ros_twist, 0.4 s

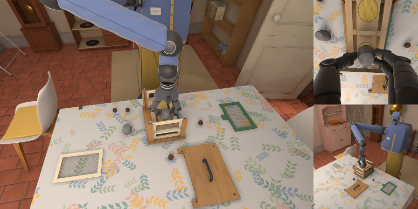R 776 -98 158, 0 0 -100, 0 100 0, 40, tips 0 -32 176, 15 32 178, -15 30 178. Base. Camera 1288 -224 785, -67 11 -73, 16 99 0

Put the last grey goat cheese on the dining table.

twist: {linear: {x: 0.001, y: 0.005, z: 0.027}, angular: {x: 0.00, y: 0.00, z: 0.00}}
gripper: {position: 0.026}
thumb: {thumb_x: 0.000, thumb_y: 0.000, thumb_z: 0.000}
index: {index_x: 0.000, index_y: 0.000, index_z: 0.000}
middle: {middle_x: 0.000, middle_y: 0.000, middle_z: 0.000}
cmd_vel: {linear: {x: 0.000, y: 0.000}, angular: {z: 0.000}}
